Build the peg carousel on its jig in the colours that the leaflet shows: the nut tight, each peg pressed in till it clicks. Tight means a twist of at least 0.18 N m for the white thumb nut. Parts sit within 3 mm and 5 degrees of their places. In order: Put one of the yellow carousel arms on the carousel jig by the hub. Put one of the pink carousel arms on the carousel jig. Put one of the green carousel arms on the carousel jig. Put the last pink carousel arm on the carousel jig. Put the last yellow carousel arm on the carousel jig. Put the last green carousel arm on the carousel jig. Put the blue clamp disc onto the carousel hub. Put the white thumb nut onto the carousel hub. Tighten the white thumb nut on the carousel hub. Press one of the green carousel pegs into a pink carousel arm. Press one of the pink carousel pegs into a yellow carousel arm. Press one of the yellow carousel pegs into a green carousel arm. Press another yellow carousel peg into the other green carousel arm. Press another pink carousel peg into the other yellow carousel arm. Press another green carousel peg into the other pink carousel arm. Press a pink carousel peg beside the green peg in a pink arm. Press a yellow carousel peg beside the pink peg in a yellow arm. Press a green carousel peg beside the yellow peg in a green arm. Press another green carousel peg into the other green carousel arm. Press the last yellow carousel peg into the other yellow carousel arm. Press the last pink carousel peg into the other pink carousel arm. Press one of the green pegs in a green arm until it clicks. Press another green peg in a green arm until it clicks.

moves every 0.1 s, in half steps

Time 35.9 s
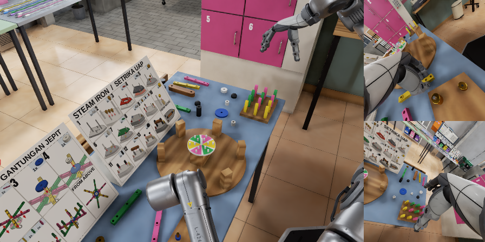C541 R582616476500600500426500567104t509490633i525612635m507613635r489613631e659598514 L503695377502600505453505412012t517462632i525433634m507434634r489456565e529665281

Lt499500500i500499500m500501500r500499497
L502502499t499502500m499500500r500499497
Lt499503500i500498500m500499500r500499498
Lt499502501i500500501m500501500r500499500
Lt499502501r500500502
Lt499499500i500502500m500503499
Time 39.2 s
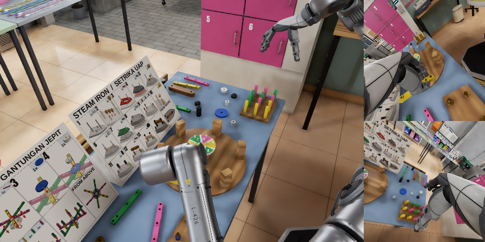C541 R581616476500600500426500567104t509490633i525612635m507613635r489613631e659598514 L502668376502600504453505412010t517461633i525434635m507435634r489453560e524651282

Lt502478491
Lt502478491
Lt502478491
Lt502478491
L504498502t502478491
L502498508t502478491
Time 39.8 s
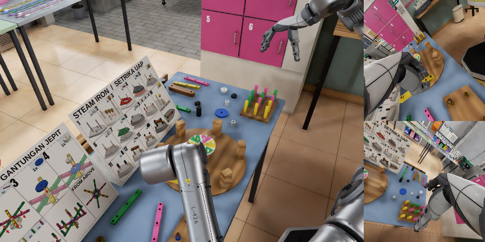C541 R581616476500600500426500567104t509490633i525612635m507613635r489613631e659598514 L502667376502600504453505412010t517461633i525434635m507435634r489453560e524651282

L503498517500498500500t502478491
L503496524500494500500t502478491
L503494533501492502500t502478491
L503494540501490502500t502478491
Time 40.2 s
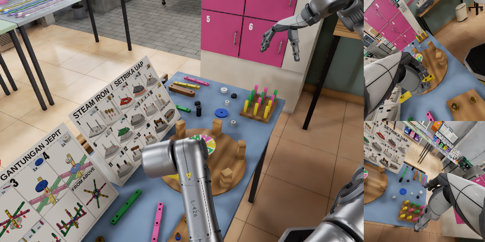C541 R581616476500600500426500567104t509490633i525612635m507613635r489613631e659598514 L502667380503600504456505410010t517461633i525434635m507435634r489453560e521651286

L504494549502486499500t502478491i499509497
L506496557503484501500t502478491m499514493
L506496564502480503500t502478491
L503494568501476502500t502478491
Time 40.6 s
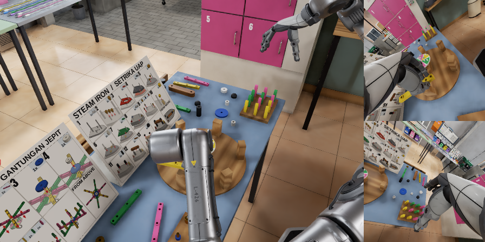C541 R581616476500600500426500567104t509490633i525612635m507613635r489613631e659598514 L502667394502600505468505405010t517461633i526434635m508435634r489453560e517652293

L506494569501476502500t502478491
L506494569504476502500t502478491
L504496570504476502500t502478491
L503496571502478503500t502478491m498514493
